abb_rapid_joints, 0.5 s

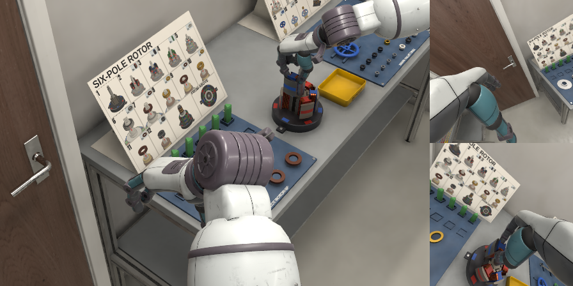R joints 144 70 -121 119 59 -67 63, 693 -385 179, -1 -11 -99, 99 -16 1, 9, tips 22 37 153, 24 79 155, 9 56 79. L joints 122 75 -58 122 -96 95 -135, 586 357 437, 0 0 -100, -100 0 0, 119, tips 21 14 152, 30 -130 154, 6 -130 154. Torso joints 449. Camera 219 851 1242, 36 -60 -72, -86 -51 0
T_ROB_R: MoveAbsJ [143.7,70.2,-121.2,119.0,58.7,-67.0,63.3], vmax, fine, tool0;
T_ROB_R: g_MoveTo 9.2;
T_ROB_R: Set_thumb [21.7,37.4,152.6];
T_ROB_R: Set_index [24.5,78.5,154.7];
T_ROB_R: Set_middle [9.0,55.5,78.7];
T_ROB_L: MoveAbsJ [121.6,74.5,-58.1,122.2,-96.1,95.3,-134.9], vmax, fine, tool0;
T_ROB_L: g_MoveTo 119.0;
T_ROB_L: Set_thumb [21.4,13.5,151.9];
T_ROB_L: Set_index [29.9,-129.6,153.6];
T_ROB_L: Set_middle [5.8,-130.1,154.5];
Set_torso [449.3];

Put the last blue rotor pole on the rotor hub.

T_ROB_R: MoveAbsJ [141.4,70.5,-121.4,118.9,56.6,-65.8,64.0], vmax, fine, tool0;
T_ROB_R: g_MoveTo 0.0;
T_ROB_R: Set_thumb [25.1,59.5,145.6];
T_ROB_R: Set_index [27.3,56.7,147.4];
T_ROB_R: Set_middle [9.0,55.6,78.6];
T_ROB_L: MoveAbsJ [121.6,74.5,-58.1,122.3,-96.1,95.4,-134.8], vmax, fine, tool0;
